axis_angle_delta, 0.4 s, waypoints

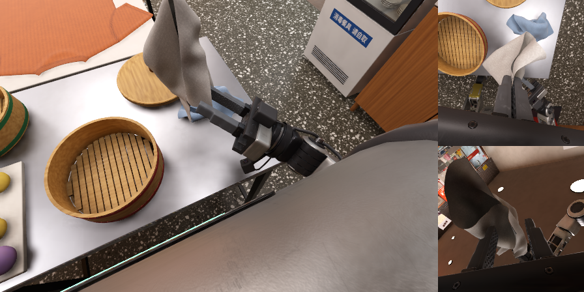R 327 -113 1015, 69 64 34, -72 64 26, 40. L 414 -98 1173, 0 0 -100, -17 -99 0, 2. Base. Head -25 62. Camera 98 -27 1304, 43 -20 -88, -42 -91 0

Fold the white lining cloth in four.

right position: 0.0 0.0 0.0; gripper: 0.0
left position: 0.0 0.0 0.0; gripper: 0.0
base: 0.0 0.0 0.0
